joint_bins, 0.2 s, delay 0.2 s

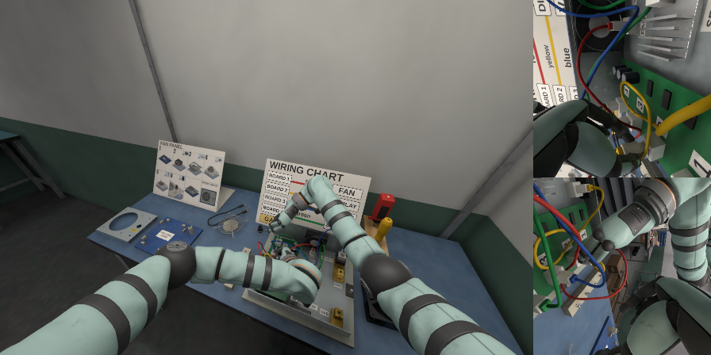R joints 59 10 -13 49 119 -118 -100, 550 -4 151, 31 61 -73, -88 47 2, 34, tips 12 7 104, 13 71 105, 5 36 62. L joints 69 10 -86 86 61 -128 102, 459 -3 72, 23 65 -72, -93 36 2, 4, tips 13 -27 104, 18 -50 105, 5 -38 53. Torso joints 296. Base. Camera 122 2 643, 82 3 -57, 3 -100 0

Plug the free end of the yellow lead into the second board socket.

128 128 128 127 128 128 127 107 128 128 128 128 128 128 128 128 128 128 128 128 127 127 129 128 0 128 127 127 128 128 128 128 128 128 128 128 128 128
